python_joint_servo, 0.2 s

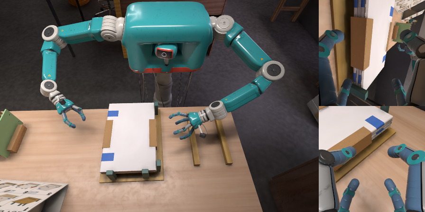R joints -22 78 2 103 -44 38 -121, 388 -459 166, 61 60 -52, 23 -76 -61, 65, tips 0 -39 123, 40 0 123, 0 39 123, -40 0 123. L joints 64 50 -84 103 -53 14 -14, 441 27 164, 14 -88 -46, 76 -21 62, 106, tips 0 60 123, 59 0 123, 0 -60 123, -60 0 123. Torso joints 572. Base. Camera 854 -97 955, -57 5 -82, 6 100 2
right.servo_j([-0.385, 1.361, 0.028, 1.794, -0.776, 0.664, -2.114])
right.gripper.move(0.065)
right.move_thumb(0.000, -0.039, 0.123)
right.move_index(0.040, 0.000, 0.123)
right.move_middle(0.000, 0.039, 0.123)
right.move_ring(-0.040, 0.000, 0.123)
left.servo_j([1.112, 0.877, -1.474, 1.804, -0.926, 0.237, -0.236])
left.gripper.move(0.106)
left.move_thumb(0.000, 0.060, 0.123)
left.move_index(0.059, 0.000, 0.123)
left.move_middle(0.000, -0.060, 0.123)
left.move_ring(-0.060, 0.000, 0.123)
torso.move(0.572)
base.move(0.000, 0.000, 0.000)

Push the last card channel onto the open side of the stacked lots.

finish()
